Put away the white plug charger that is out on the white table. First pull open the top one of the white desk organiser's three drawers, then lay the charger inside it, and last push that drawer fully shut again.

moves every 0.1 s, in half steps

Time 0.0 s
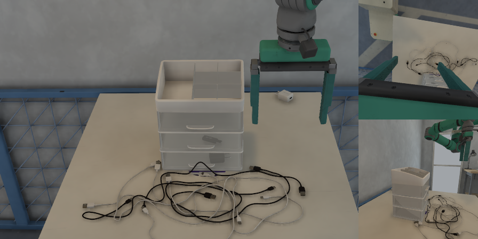C534 R549647468499600501400499508128e619580534

hold
R499500502
R496502502502502501500
R491506504502504504500
R483510506506504506500
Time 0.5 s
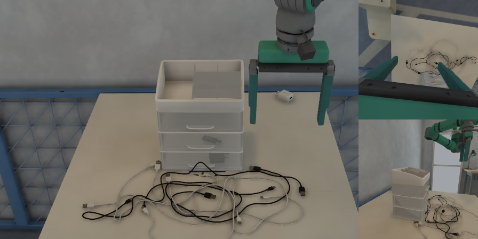C534 R547648469498600502401497510128e619580534

R476514510507506508500
R473514512508508509500
R470518517511510513500
R463524516514512515492
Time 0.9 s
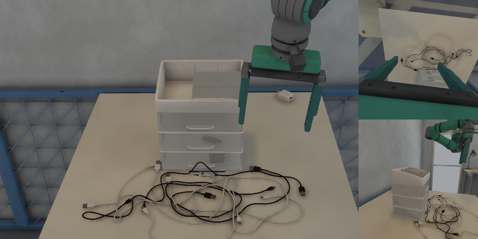C534 R541652472490599510402489516128e617579533

R460530518515516518500
R455534523517518519491
R454536529519518520500
R452536528519518523492
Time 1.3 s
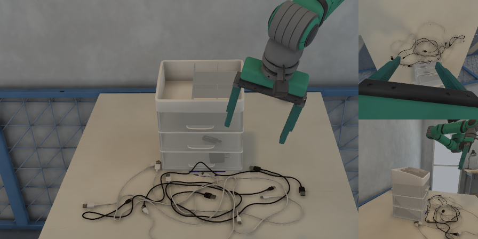C534 R531659477479595525407473526105e613580529

R452536528521518523500
R455538527521518523492
R458538529519518523500
R460538530519520523492
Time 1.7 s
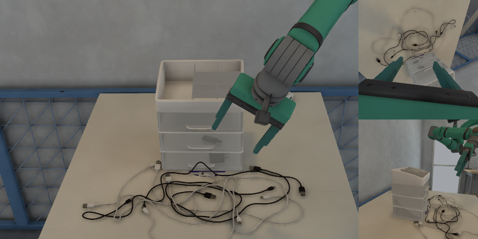C534 R522667483469585542418454533089e607582524

R460538530521520523500
R463536529522520522492
R467532530520518521500
R470530529519518523492
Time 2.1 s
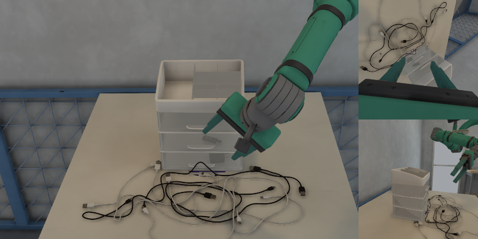C534 R514675490464572559431437536073e599588516

R473530531521520523500
R473530531521520523492
R474528529521518523500
R479528529520518521493
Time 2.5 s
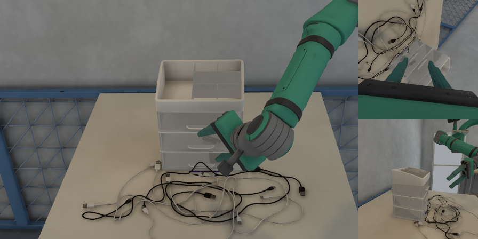C534 R508681496463556574448421533058e593596509

R481526530520520521500
R481522533521520523492
R484518532521518523500
R487516532520518521492
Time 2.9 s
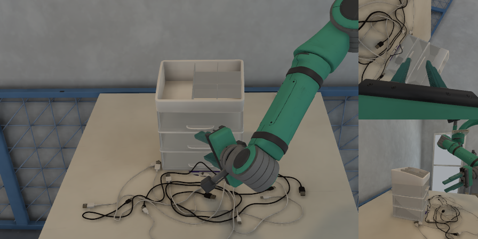C534 R504686503467538587467410527042e588607500

R487514532520520521500
R489512531522520522492
R492510530520516521500
R495508529517514519500
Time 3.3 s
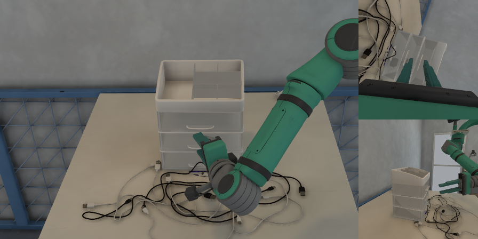C534 R502689510475520595484403516034e584618490

R496504528515514518500
R496502523514512515500
R497502521512510511500
R498500520508508509500
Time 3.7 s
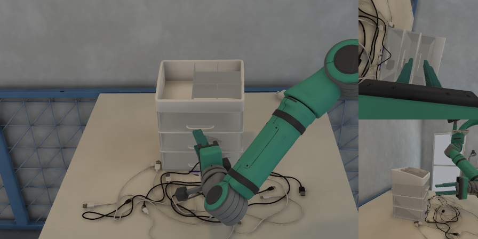C534 R501690515483508598495400507034e583626483

R498498515507506508500
R500498512506504506500
R501500507
R502500505502502501500
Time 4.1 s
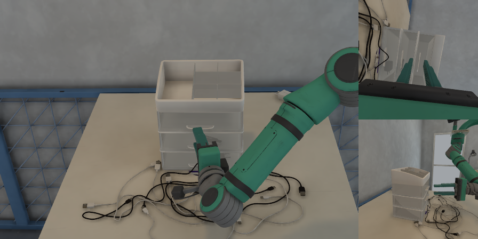C534 R501689517485504599499400504034e583629480

hold
hold
R500500500500500500497
R499500502
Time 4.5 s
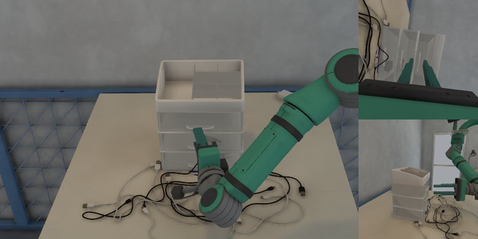C534 R501690517486504599499400504031e583630479

R501500503500500500497
R502498505
R502498508500500500496
R501500510
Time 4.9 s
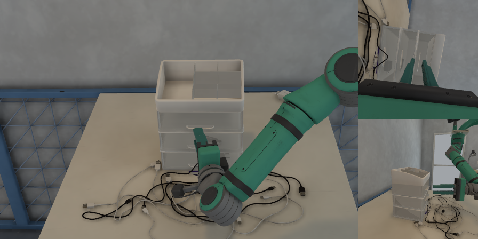C534 R502689518486504599499400504024e583630480

R502500513
R502498513502500501497
R502498513
R501500510
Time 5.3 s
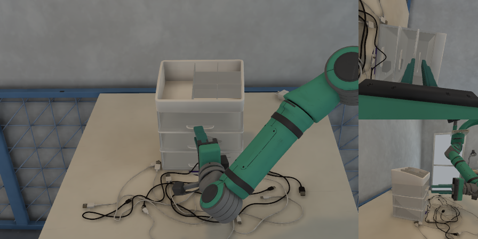C534 R502689521486503599500400503021e584630482

R503498511500502500497
R503498511
R503500511
R503500511
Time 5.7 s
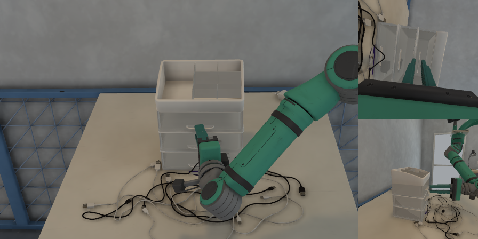C534 R503689523487503599500400503018e584630483

R502498513502500501500
R502498513
R503500511
R501498510
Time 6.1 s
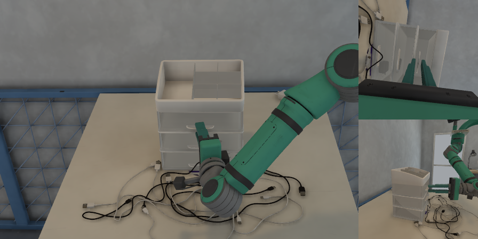C534 R503689526487502599500400502018e584630484

R501500507501502498500
R500500504
R501500503500500500500
hold
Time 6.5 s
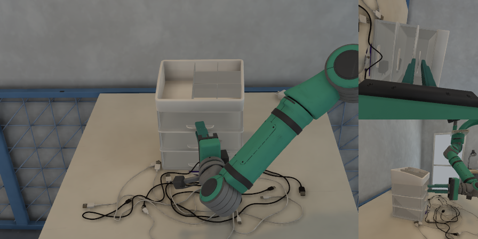C534 R503689526487502599500400502018e584630484

hold
hold
R499498502502500501482
hold
R500500500500500500500
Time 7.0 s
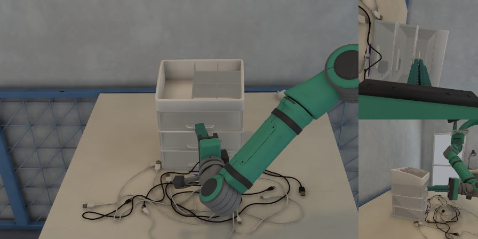C534 R503689527487501599500400501003e585630484

hold
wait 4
R500500496
R499500493
R499500490
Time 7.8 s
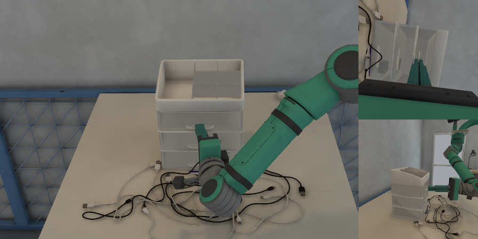C534 R503689526487501599500400501003e584630484

R500500488
R500500488
R500500488
R500500488
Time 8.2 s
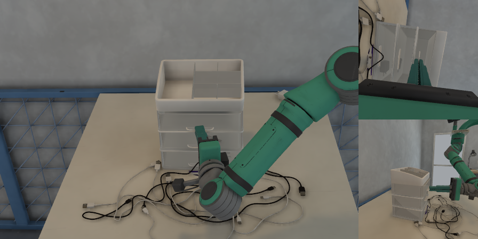C534 R503689524487501599500400501003e584630482

R499500486
R500500488
R500500488
R499500493
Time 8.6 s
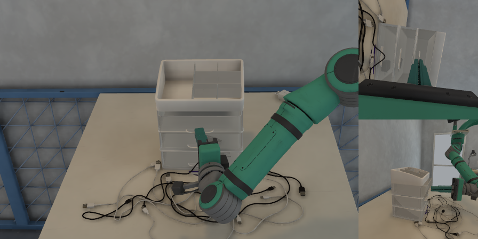C534 R502689521487501599500400501003e584630481

R500500496
hold
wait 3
R501500498
R500500496
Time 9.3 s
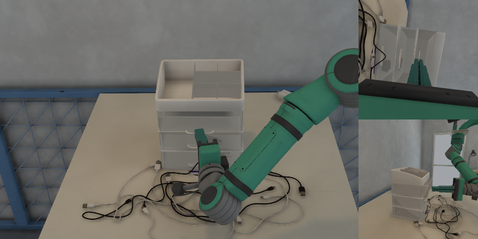C534 R502689520487501599500400501003e583630480

R499500493
R500500491
R499500490
R499500490
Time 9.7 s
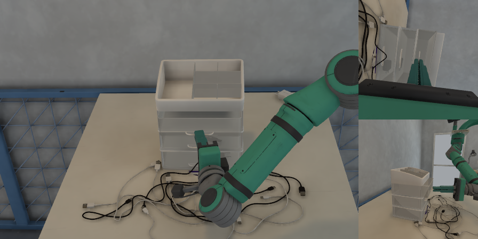C534 R502689518487501599500400501003e583631479

R498502487
R498502487
R500500500500500500500
hold
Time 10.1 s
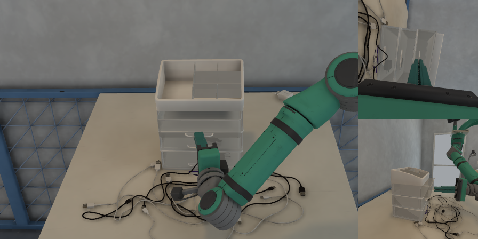C534 R502689517488501599500400501003e583631478

hold
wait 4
R499502497
R499502493
R499502490
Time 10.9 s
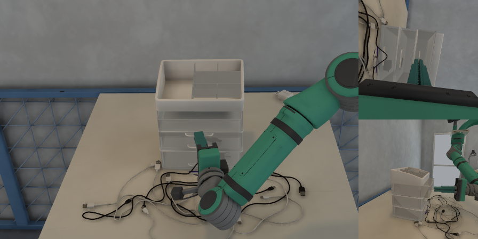C534 R502689517488501599500400501003e583631478

R500502488498500499500
R500502488
R500502488
R500502488
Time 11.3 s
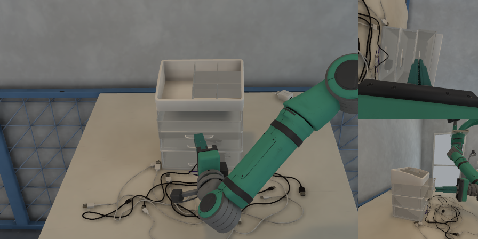C534 R502689514488501599500400501003e583631476

R500502488
R500502488
R500502488
R499502490
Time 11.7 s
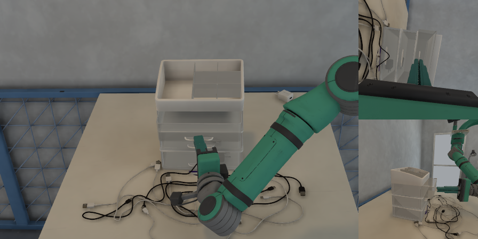C534 R502689512488501599500400501003e582632475

hold
hold
hold
R499502497
R499502493
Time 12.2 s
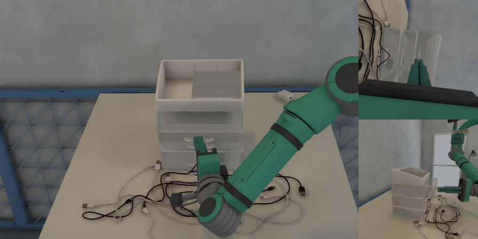C534 R502689511488501599500400501003e582632474

R500502488
R498502487
R498502487
R499502486
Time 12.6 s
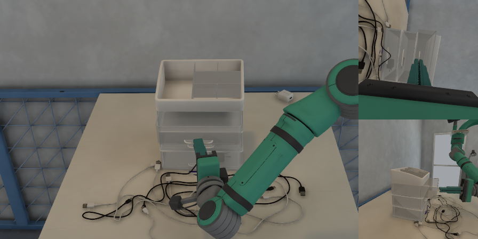C534 R501689509488501599500400501003e582632472

R499502486
R499502486
R499502486
R499502486
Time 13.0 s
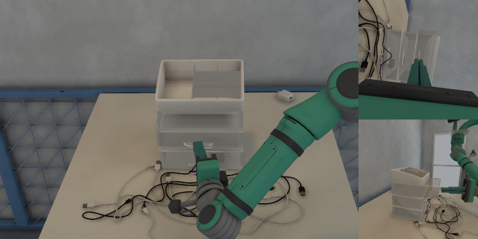C534 R501689506488501599500400501003e582633470

R498502487
R498502487
R499500486
R499500486
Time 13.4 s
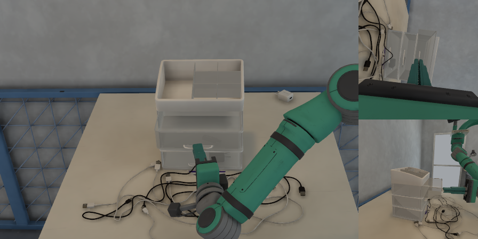C534 R501689503488501599500400501003e581633468

R498500487
R499500490
R499500493
R498500495
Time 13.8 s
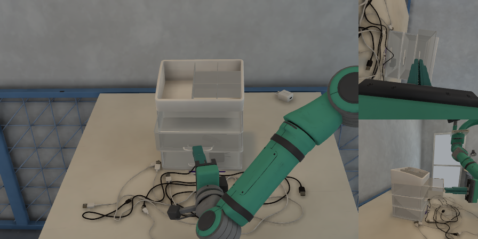C534 R501689501488501599500400501003e581633466

hold
hold
R500500500500500500519
hold
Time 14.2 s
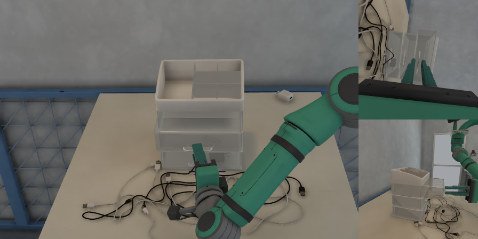C534 R501689501488501599500400501022e581634466

R500500500
R500500496
R499500490
R500500484
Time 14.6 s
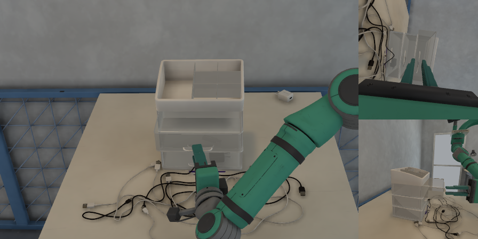C534 R500689500488501599500400501022e581634465

R501500478
R502500476
R501500478
R502500485
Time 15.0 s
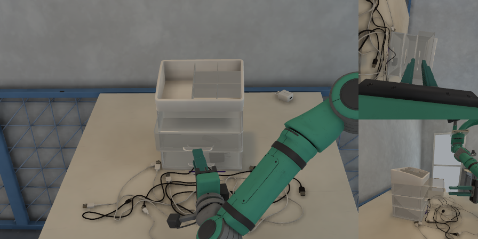C534 R501689495488501599500400501022e581634462

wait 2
R500498500
hold
R500496500
R501492498497500501500
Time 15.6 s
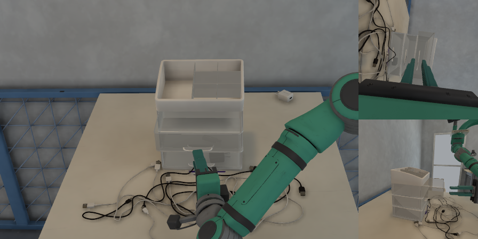C534 R501689494488501599500400501022e581634461

R503488495496500502500
R506484494494502503500
R506480494494504503500
R507478495493504505500e494468510
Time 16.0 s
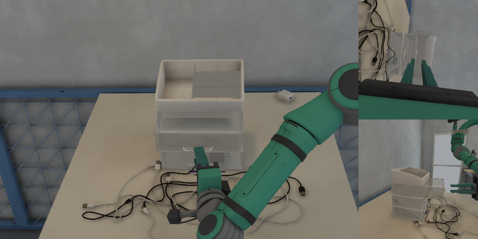C534 R502685493489505599502400505022e580630464

R510476494490504506500e493458512
R515470497488506505500e494454522
R520468497487506506500e498454529
R522468498483508509500e497446530
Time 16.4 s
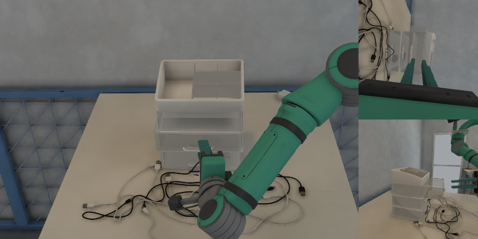C534 R505680492492513599507401513022e579620469

R523466499482508508500e498438529
R529464502481510510500e501432535
R535462506480510511500e508432543
R543462513480510511500e514432556
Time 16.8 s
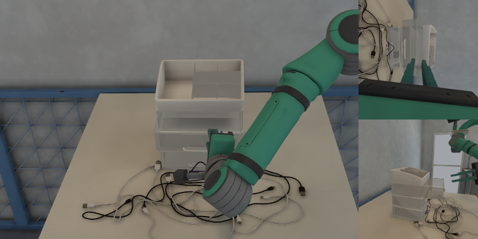C534 R511672492496526596516405527022e579606477

R550464521478510510500e518426561
R553468528478512510500e525416558
R556470532478512510500e529412553
R557474537478512510500e537426565
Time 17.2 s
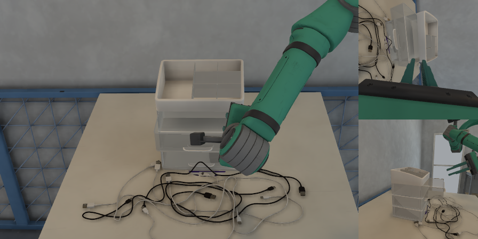C534 R522665497499541591526412540022e585588490

R561478542478512510500
R564484550478510510500
R564488557478510510500
R563494563478510510500
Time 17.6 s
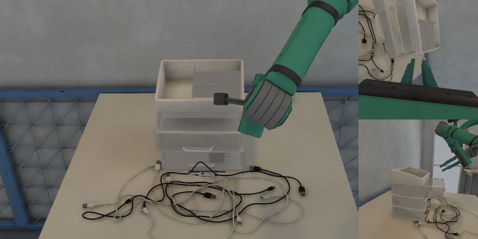C534 R535661508501555584536422551022e597577509

R563498568478512510504
R562500572478512510500
R560502573478510510506
R559508579478510510500
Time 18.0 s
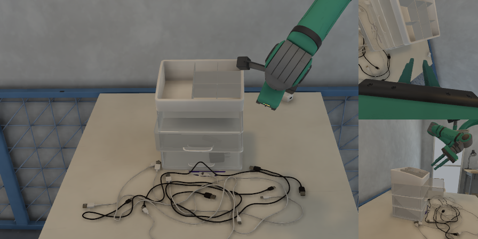C534 R549661522501568574546434560029e615572528

R558514584479510509504
R556516584479508509500
R551518584480508511503
R550522586480510511500
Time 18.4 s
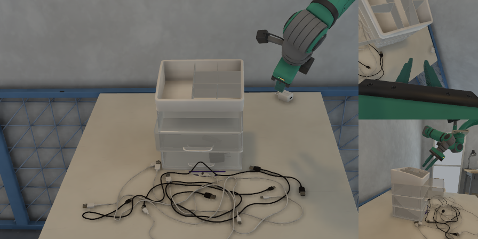C534 R561664540500578562555448566036e637571543

R547524587478510510504
R546526588478508510500
R545528590479508513504e603518538
R541528590479508513500
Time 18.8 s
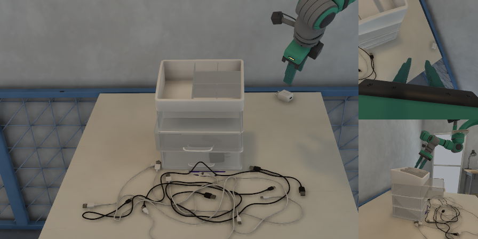C534 R571670559497587549563464569044e660575553

R539528589480508511503
R534530586480508511500
R531532580480508511504
R526530579482508511500
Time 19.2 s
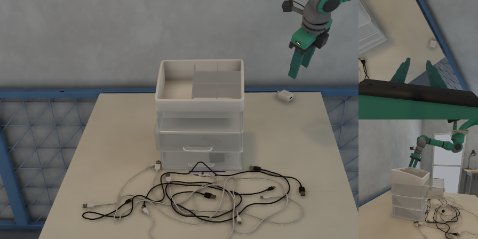C534 R578677578492593535570481569051e677583558

R520530578485508510504
R518534577486506508500
R518536574487506506503
R515534571490506506500
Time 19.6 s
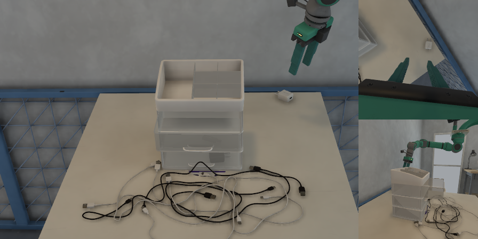C534 R583684595488596524574493567058e684592560

R510532563493504505503
R509534558495502504500
R504534550495502504504
R502532545
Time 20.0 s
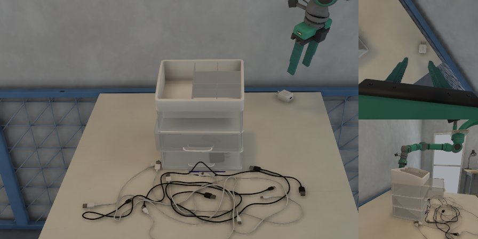C534 R585691607485597519576499565065e684601561

R501530542499500502500
R501528535
R499526527
R498522520
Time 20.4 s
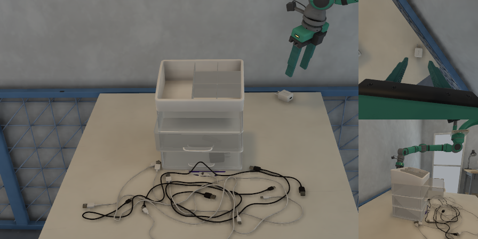C534 R585697615484597518576500565065e681607561

R497520517
R498518512
R499516511
R499512506
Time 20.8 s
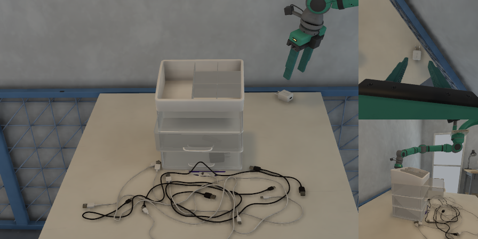C534 R584702618484597518576500565065e678610560

R501510503
R499510502
R496508502500500500500
R496504500
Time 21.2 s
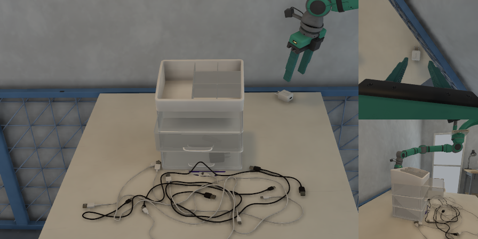C534 R584704618484597519576500565065e677611560

R498502499
hold
hold
hold
R502500501
